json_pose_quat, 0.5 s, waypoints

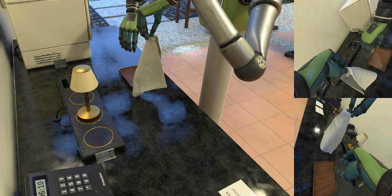R 511 20 162, 4 6 -100, 56 82 7, 30, tips 15 24 124, 21 69 125, 4 69 125, -12 70 122, -28 72 109. L 524 188 283, 6 -4 -100, -86 50 -8, 0, tips 16 -36 126, 22 -51 126, 5 -51 126, -13 -47 122, -28 -49 109. Camera 869 924 600, -34 -73 -59, -91 42 1
{"right": {"position": [0.511, 0.020, 0.162], "rotation": [0.010, 0.296, 0.955, 0.035], "gripper": 0.030, "thumb": [0.015, 0.024, 0.124], "index": [0.021, 0.069, 0.125], "middle": [0.004, 0.069, 0.125], "ring": [-0.012, 0.070, 0.122], "little": [-0.028, 0.072, 0.109]}, "left": {"position": [0.524, 0.188, 0.283], "rotation": [0.017, -0.497, 0.867, -0.034], "gripper": 0.000, "thumb": [0.016, -0.036, 0.126], "index": [0.022, -0.051, 0.126], "middle": [0.005, -0.051, 0.126], "ring": [-0.013, -0.047, 0.122], "little": [-0.028, -0.049, 0.109]}}

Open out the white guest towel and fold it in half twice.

{"right": {"position": [0.511, 0.020, 0.163], "little": [-0.027, 0.072, 0.109]}, "left": {"thumb": [0.020, -0.076, 0.106], "index": [0.019, -0.032, 0.117], "middle": [0.005, -0.040, 0.120], "ring": [-0.013, -0.048, 0.122]}}
